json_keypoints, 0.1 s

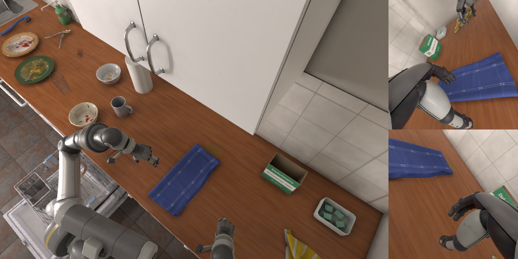R 585 -270 116, 0 0 -100, 91 42 0, 36, tips 12 15 104, 20 63 105, 5 64 105, -8 34 55, -18 33 50. L 600 131 182, 2 -3 -100, -47 88 -3, 70, tips 13 2 104, 20 -80 106, 5 -81 105, -8 -34 55, -18 -32 50. Camera 430 -287 1125, 39 33 -86, 63 -78 -2
{"right": {"points": [585.3, -269.5, 236.4, 560.2, -281.4, 116.3, 610.6, -257.7, 116.4], "thumb": [12.4, 15.2, 104.3], "index": [20.0, 63.4, 104.8], "middle": [5.2, 63.6, 105.1], "ring": [-8.3, 33.6, 55.4], "little": [-18.1, 33.1, 49.6]}, "left": {"points": [597.4, 134.8, 302.1, 578.5, 171.1, 180.6, 620.8, 91.6, 183.7], "thumb": [12.6, 2.3, 104.4], "index": [20.3, -80.2, 105.5], "middle": [5.3, -80.7, 104.8], "ring": [-8.1, -33.7, 55.5], "little": [-17.5, -32.5, 50.2]}}

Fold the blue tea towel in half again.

{"done": true}
